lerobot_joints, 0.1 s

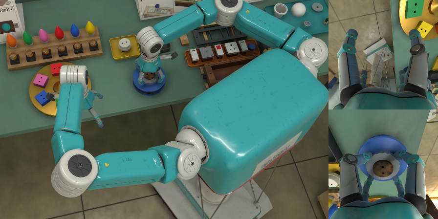R joints 102 5 -76 72 94 -87 -22, 397 117 55, 0 -1 -100, -33 94 -1, 66, tips 0 -40 122, 39 0 123, 0 39 122, -40 0 123. L joints -43 121 54 114 -65 81 48, 362 403 146, -1 0 -100, 98 22 -1, 126, tips 0 73 123, 73 0 123, 0 -73 123, -73 0 123. Torso joints 330. Base. Camera -216 578 1331, 33 -30 -90, -59 -80 5
{"right_j1.pos": 101.7, "right_j2.pos": 5.1, "right_j3.pos": -75.9, "right_j4.pos": 71.9, "right_j5.pos": 94.2, "right_j6.pos": -87.4, "right_j7.pos": -22.5, "right_grip.pos": 52, "right_thumb_x.pos": 0.0, "right_thumb_y.pos": -39.7, "right_thumb_z.pos": 122.4, "right_index_x.pos": 38.8, "right_index_y.pos": 0.0, "right_index_z.pos": 122.6, "right_middle_x.pos": 0.0, "right_middle_y.pos": 39.3, "right_middle_z.pos": 122.3, "right_ring_x.pos": -40.2, "right_ring_y.pos": 0.0, "right_ring_z.pos": 122.5, "left_j1.pos": -43.0, "left_j2.pos": 121.1, "left_j3.pos": 53.7, "left_j4.pos": 113.8, "left_j5.pos": -64.8, "left_j6.pos": 81.4, "left_j7.pos": 47.5, "left_grip.pos": 100, "left_thumb_x.pos": 0.0, "left_thumb_y.pos": 72.7, "left_thumb_z.pos": 123.1, "left_index_x.pos": 72.8, "left_index_y.pos": 0.0, "left_index_z.pos": 123.1, "left_middle_x.pos": 0.0, "left_middle_y.pos": -72.8, "left_middle_z.pos": 123.1, "left_ring_x.pos": -72.7, "left_ring_y.pos": 0.0, "left_ring_z.pos": 123.3, "t1.pos": 330.1, "forward.pos": 0.0, "left.pos": 0.0, "turn_left.pos": 0.0}

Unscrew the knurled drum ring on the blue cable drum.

{"right_j1.pos": 100.7, "right_j2.pos": 4.6, "right_j3.pos": -74.9, "right_j4.pos": 71.5, "right_j5.pos": 92.6, "right_j6.pos": -88.2, "right_j7.pos": -52.6, "right_grip.pos": 40, "right_thumb_x.pos": 0.0, "right_thumb_y.pos": -4.7, "right_thumb_z.pos": 107.8, "right_index_x.pos": -6.6, "right_index_y.pos": 0.0, "right_index_z.pos": 98.2, "right_middle_x.pos": 0.0, "right_middle_y.pos": -6.0, "right_middle_z.pos": 98.8, "right_ring_x.pos": 6.6, "right_ring_y.pos": 0.0, "right_ring_z.pos": 97.8, "left_j1.pos": -43.1, "left_j2.pos": 121.1, "left_j3.pos": 53.6, "left_j4.pos": 113.7, "left_j5.pos": -64.8, "left_j6.pos": 81.4, "left_j7.pos": 47.4, "left_grip.pos": 100, "left_thumb_x.pos": 0.0, "left_thumb_y.pos": 72.7, "left_thumb_z.pos": 123.1, "left_index_x.pos": 72.8, "left_index_y.pos": 0.0, "left_index_z.pos": 123.1, "left_middle_x.pos": 0.0, "left_middle_y.pos": -72.8, "left_middle_z.pos": 123.1, "left_ring_x.pos": -72.1, "left_ring_y.pos": 0.0, "left_ring_z.pos": 123.2, "t1.pos": 330.0, "forward.pos": 0.0, "left.pos": 0.0, "turn_left.pos": 0.0}
